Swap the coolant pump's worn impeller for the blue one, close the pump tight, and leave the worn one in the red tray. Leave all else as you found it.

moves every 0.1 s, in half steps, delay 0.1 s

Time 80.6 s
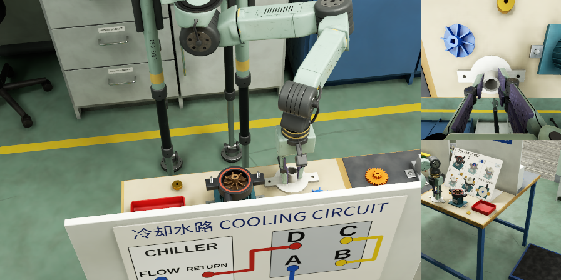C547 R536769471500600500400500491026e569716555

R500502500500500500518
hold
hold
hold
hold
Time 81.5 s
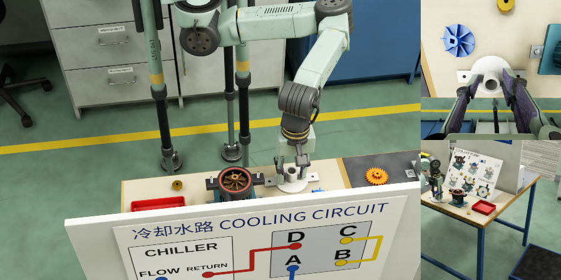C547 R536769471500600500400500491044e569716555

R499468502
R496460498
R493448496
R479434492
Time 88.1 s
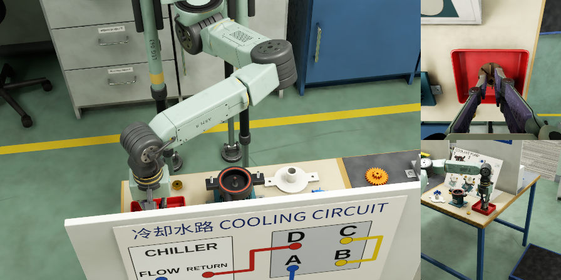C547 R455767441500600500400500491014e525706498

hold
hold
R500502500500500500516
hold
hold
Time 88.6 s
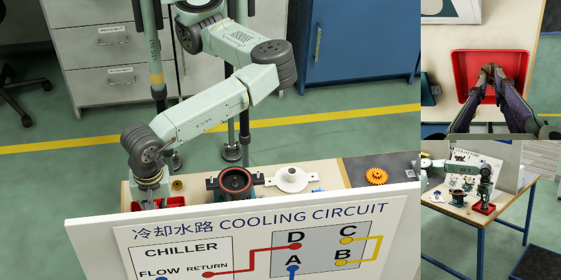C547 R455767441500600500400500491015e525706498

hold
hold
hold
R500492500
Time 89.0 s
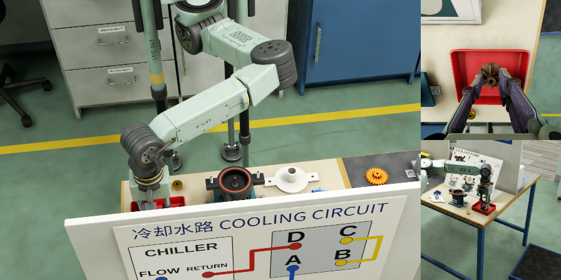C547 R455768441500600500400500491030e525706498

R501480498
R505466498
R509452500
R525442503
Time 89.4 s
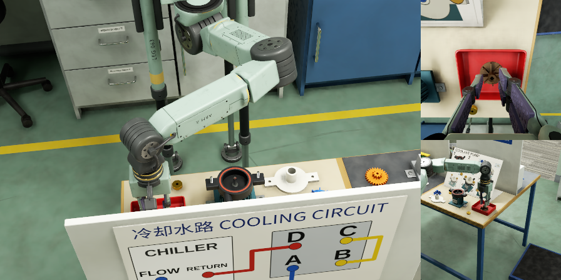C547 R456763441500600500400500491030e525705498

R548438506
R571438510
R583440512
R584448514
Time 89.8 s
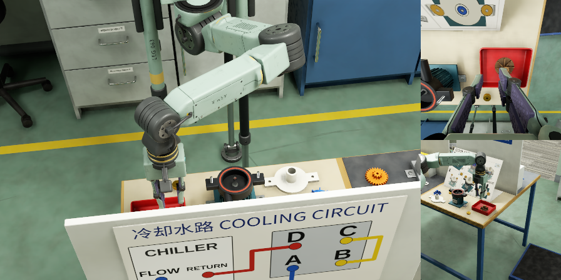C547 R467750443500600500400500491030e530699504

R581458513
R590472513
R599486512
R607496512
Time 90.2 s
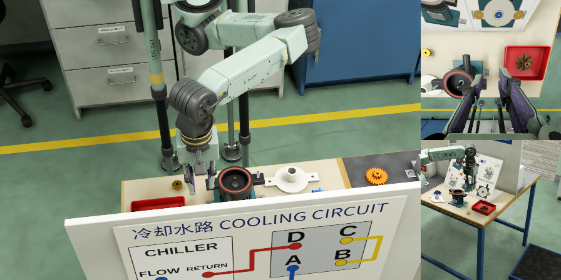C547 R485742445500600500400500491030e539696514

R609496513
R607498514
R605500513
R607502514
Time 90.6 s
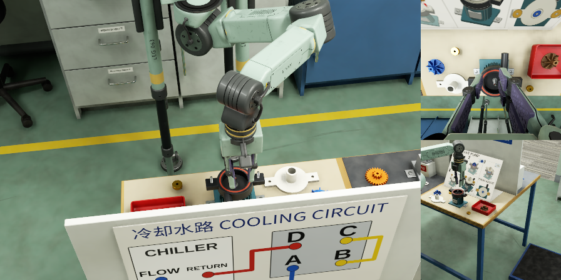C547 R507741448500600500400500491030e549698525

R600504513
R596516513
R588532512e531530533
R584548510
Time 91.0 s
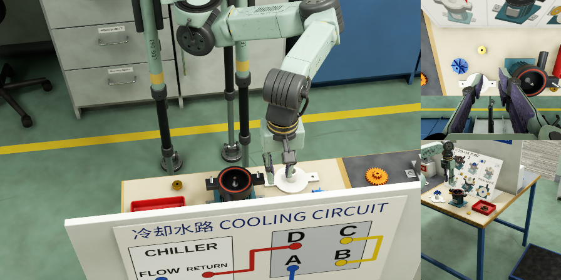C547 R528744451500600500400500491030e556700534

R582556511
R580558514
R573554515
R555542511
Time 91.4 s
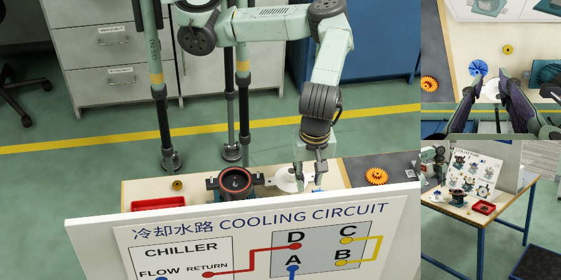C547 R545755454500600500400500491030e562708540

R539530508
R521514503
hold
hold
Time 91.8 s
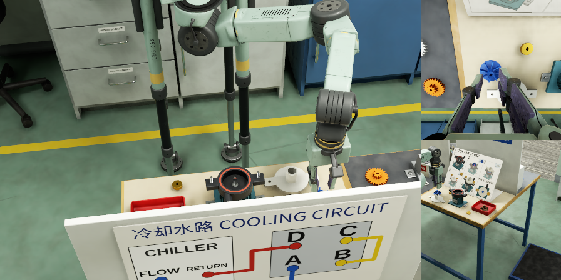C547 R552760455500600500400500491030e565712544

R500500500
hold
R500508500
R499520502
R499530502
R499530502
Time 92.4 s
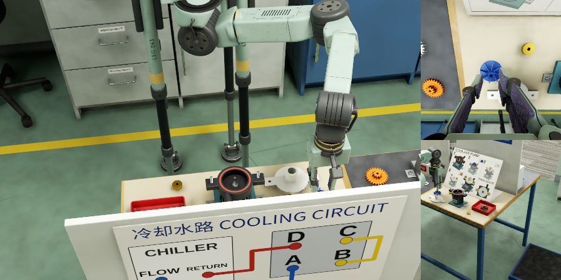C547 R552762455500600500400500491030e565712544

R499526502
R499518502
R500512500
hold
